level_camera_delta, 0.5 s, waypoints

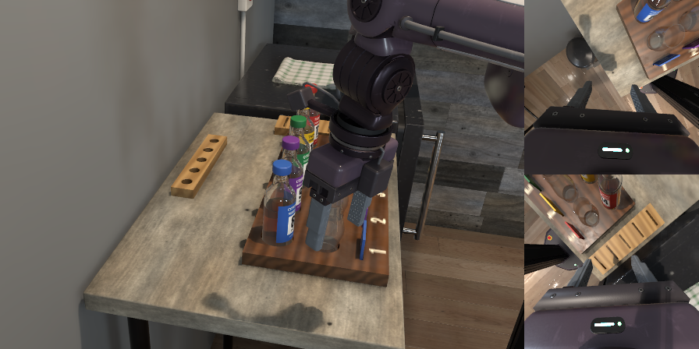R 249 391 1202, -23 95 -21, -68 0 74, 72. L 110 386 563, -7 99 8, 73 0 69, 72. Base. Camera 1414, 2 49 87, 100 -4 0

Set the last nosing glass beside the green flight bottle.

done
